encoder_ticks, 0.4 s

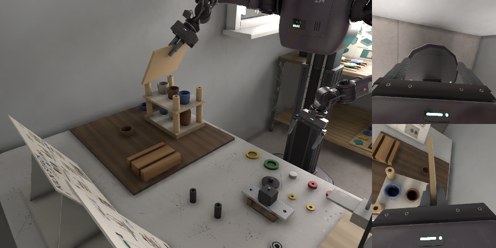R joints 101 74 -95 117 -66 -35 101, 573 -350 1039, 71 -20 -67, 21 -85 48, 10. L joints -42 32 -27 124 -4 -56 49, 213 115 679, 22 -18 -96, 5 -98 20, 110. Torso joints 708. Base. Camera 1254 542 1322, -57 -66 -49, -75 66 -1
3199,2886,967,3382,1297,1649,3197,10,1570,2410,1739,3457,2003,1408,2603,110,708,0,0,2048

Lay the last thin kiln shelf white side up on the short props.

3155,2981,935,3451,1495,1605,2897,0,1570,2410,1739,3457,2004,1410,2603,110,708,0,0,2048
